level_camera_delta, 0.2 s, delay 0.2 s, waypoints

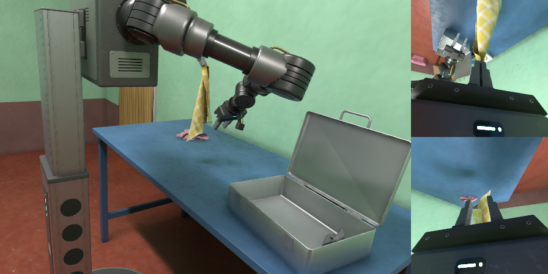R 83 312 1202, -32 72 61, -85 6 -52, 34. L -3 86 1365, 49 82 -30, 55 -3 83, 2. Base. Camera 541, 2 29 96, 100 -8 0

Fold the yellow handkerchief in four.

R500513504501501499510 L497517502509519505503 B500500500
